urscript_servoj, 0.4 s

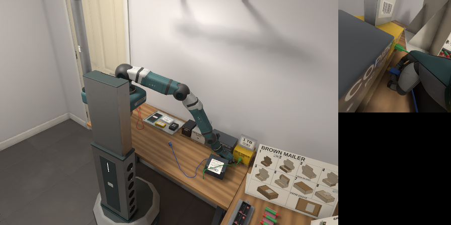R joints 74 94 55 -10 30, 276 -654 -5, 33 -4 -94, -14 -99 0, 5, tips 18 33 106, 18 61 107, 6 45 63. Torso joints 868. Base. Camera -815 -753 1005, 75 39 -54, 49 -87 6
servoj([1.2947, 1.6371, 0.9622, -0.1733, 0.5297])
rq_move(242)
set_thumb([0.018, 0.033, 0.106])
set_index([0.018, 0.061, 0.107])
set_middle([0.006, 0.045, 0.063])
set_torso([0.868])
set_base([0.000, 0.000, 0.0000])

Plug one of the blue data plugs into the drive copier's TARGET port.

servoj([1.2967, 1.6052, 1.0016, -0.1809, 0.5280])
rq_move(255)
set_thumb([0.018, 0.037, 0.104])
set_index([0.019, 0.056, 0.105])
